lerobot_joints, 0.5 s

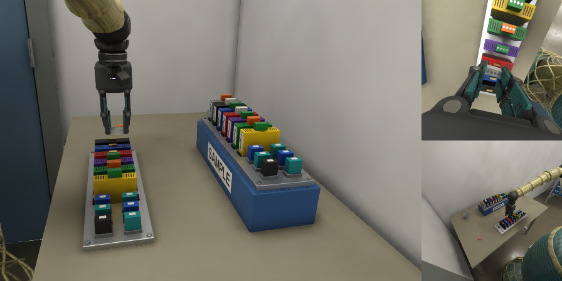R joints 130 40 58 130 -69 -69 -11, 534 -99 144, 1 0 -100, -100 1 -1, 29. Torso joints 555. Base. Camera 542 -950 435, 24 90 -37, 97 -24 5
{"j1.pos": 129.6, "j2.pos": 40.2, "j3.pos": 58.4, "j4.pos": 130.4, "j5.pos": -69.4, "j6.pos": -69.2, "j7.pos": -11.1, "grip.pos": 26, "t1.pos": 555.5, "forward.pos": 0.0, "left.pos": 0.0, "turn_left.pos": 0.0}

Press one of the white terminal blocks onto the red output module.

{"j1.pos": 127.5, "j2.pos": 39.6, "j3.pos": 56.3, "j4.pos": 132.4, "j5.pos": -72.9, "j6.pos": -66.4, "j7.pos": -10.7, "grip.pos": 1, "t1.pos": 555.4, "forward.pos": 0.0, "left.pos": 0.1, "turn_left.pos": 0.0}
